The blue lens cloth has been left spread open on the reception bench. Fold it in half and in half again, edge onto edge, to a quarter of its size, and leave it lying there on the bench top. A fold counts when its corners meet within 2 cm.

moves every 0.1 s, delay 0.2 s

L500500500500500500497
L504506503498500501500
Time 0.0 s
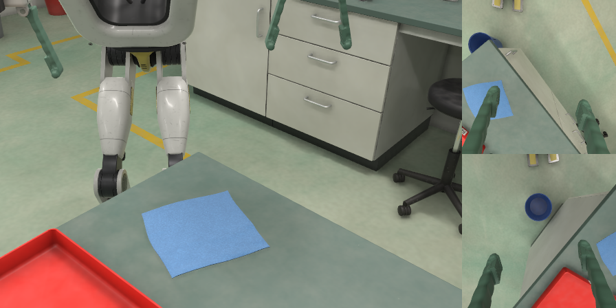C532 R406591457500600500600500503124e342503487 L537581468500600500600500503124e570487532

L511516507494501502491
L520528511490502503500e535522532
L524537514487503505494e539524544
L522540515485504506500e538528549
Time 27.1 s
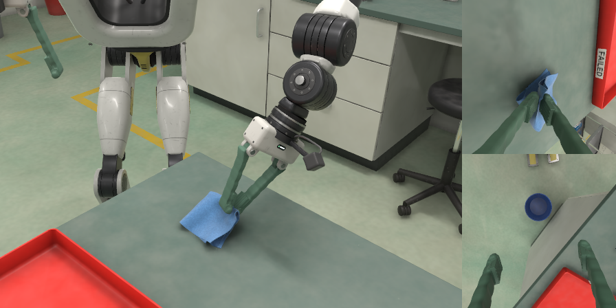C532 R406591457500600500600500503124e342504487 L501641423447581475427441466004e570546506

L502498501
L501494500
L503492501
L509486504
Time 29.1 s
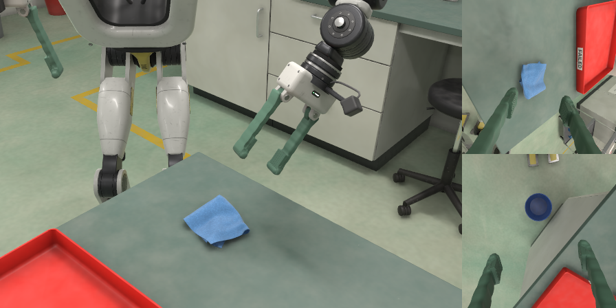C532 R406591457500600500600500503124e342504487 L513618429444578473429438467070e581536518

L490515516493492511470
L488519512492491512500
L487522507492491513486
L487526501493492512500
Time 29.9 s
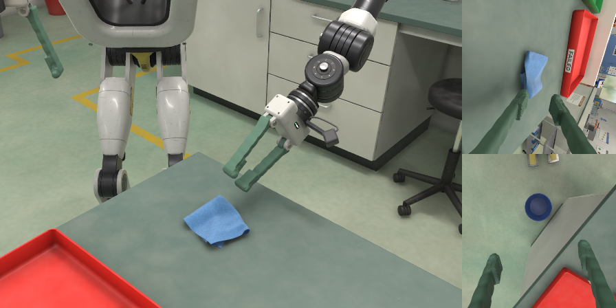C532 R407591457500600500600500503124e342504487 L503634436434554448458416467036e591555534

L498504498499499501500
hold
hold
L495503497
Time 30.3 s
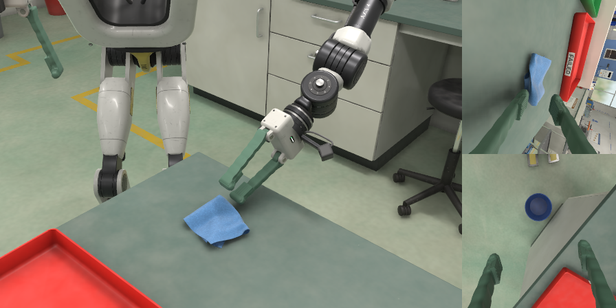C532 R406591457500600500600500503124e342504487 L501638434433550445462413468036e589560533

L490507493
L488508493
L490506494
L493504496
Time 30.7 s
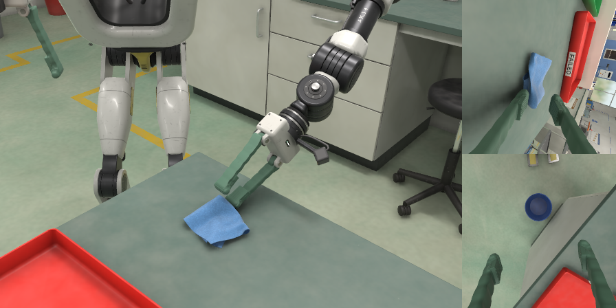C532 R406591457500600500600500503124e342504487 L499640432433550445462413468036e588562531

L495502497500500500492
L498501498e497498495
L499500498500500500483
hold
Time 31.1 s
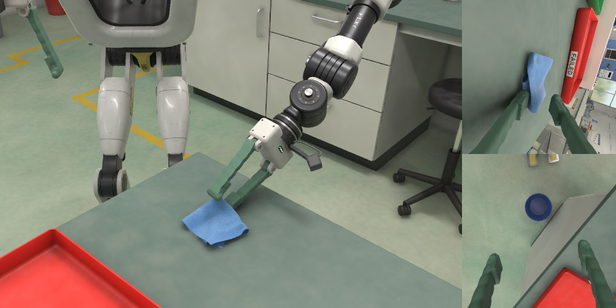C532 R406591457500600500600500503124e342504487 L496642430433550445462413468036e585564528

L499501500500500500486
hold
L499500500500500500494
L498500499
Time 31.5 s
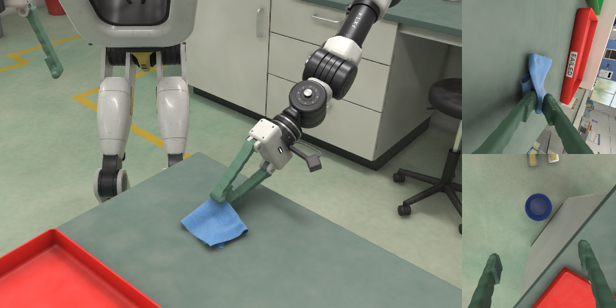C532 R406591457500600500600500503124e342504487 L496642430433550445462413468008e585563527

hold
hold
L500498500
L500493499
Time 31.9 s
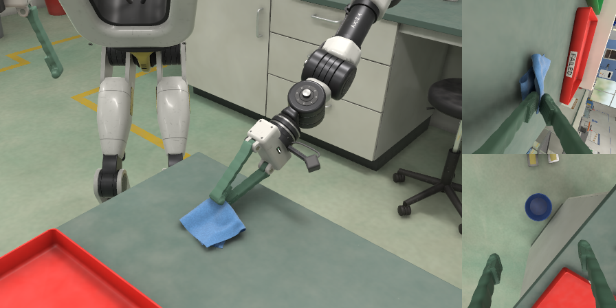C532 R406591457500600500600500503124e342504487 L495642430433550445462413468003e584563527

L498488498
L496482497
L494478495
L491476493
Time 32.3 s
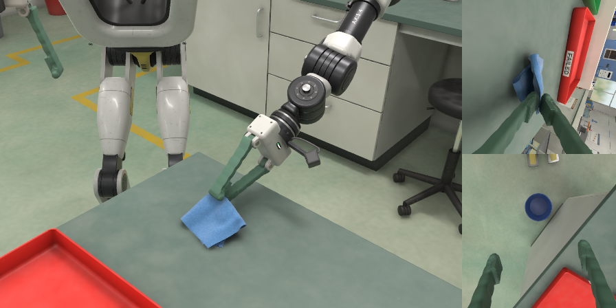C532 R406591457500600500600500503124e342504487 L495638429433550445462413468003e585562527

L489477491
L487480489
L485482488
L483483486
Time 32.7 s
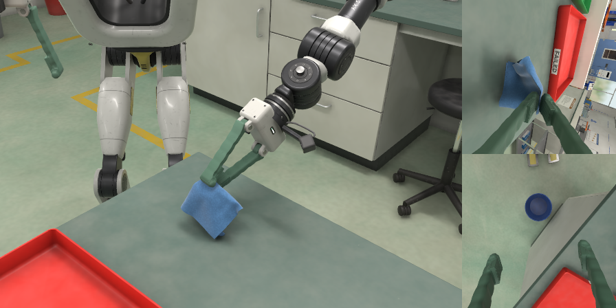C532 R406591457500600500600500503124e342504487 L491628426433550445462413468003e585558525

L483486486e490492485
L486490488
L490494491
L495497496
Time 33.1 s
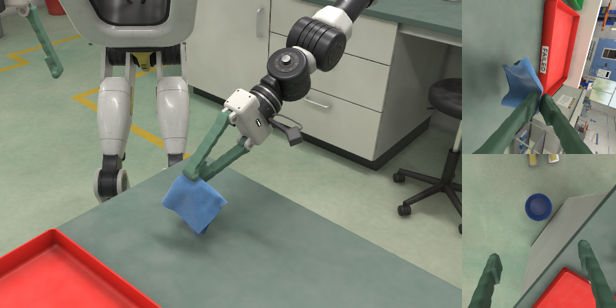C532 R406591457500600500600500503124e342504487 L484622420433550445462413468003e581556520

L498499499
hold
hold
hold
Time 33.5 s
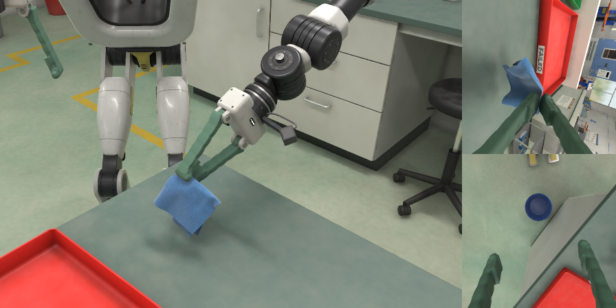C532 R406591457500600500600500503124e342504487 L482621418433550445462413468003e579555517

hold
hold
hold
hold
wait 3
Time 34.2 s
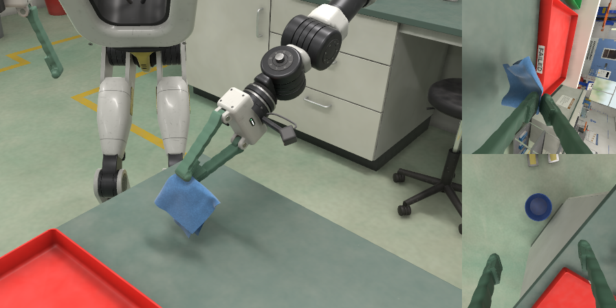C532 R406591457500600500600500503124e342504487 L482621419433550445462413468003e579555517

hold
hold
hold
hold
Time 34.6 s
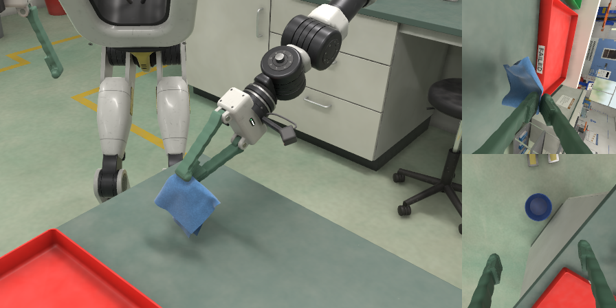C532 R406591457500600500600500503124e342504487 L482621419433550445462413468003e579555517

hold
hold
hold
hold
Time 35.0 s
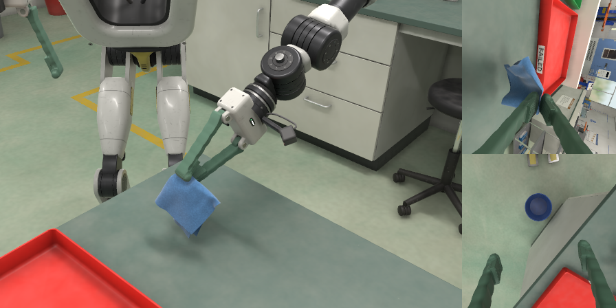C532 R406591457500600500600500503124e342504487 L482621419433550445462413468003e579555517

hold
hold
hold
hold
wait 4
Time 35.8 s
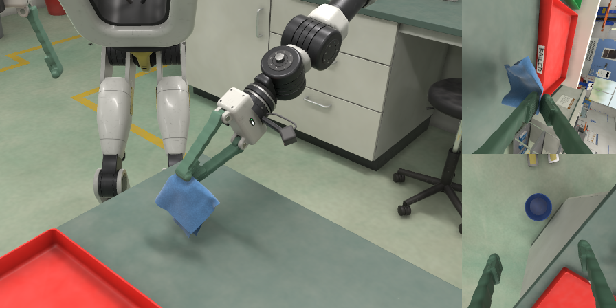C532 R406591457500600500600500503124e342504487 L482621419433550445462413468003e579555517

hold
hold
hold
hold
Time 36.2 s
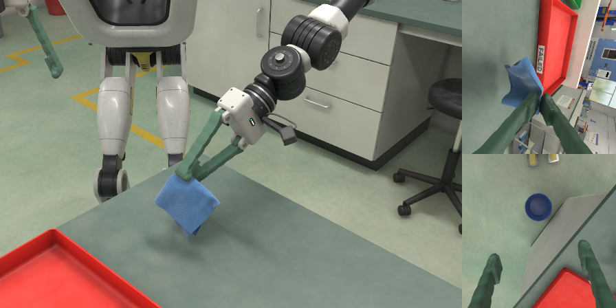C532 R406591457500600500600500503124e342504487 L482621419433550445462413468003e579555517

hold
hold
hold
hold
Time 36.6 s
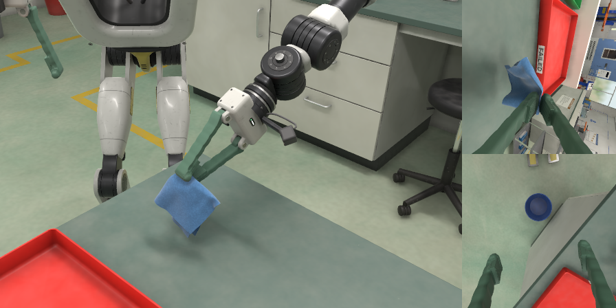C532 R406591457500600500600500503124e342504487 L482621419433550445462413468003e579555517

hold
hold
hold
hold
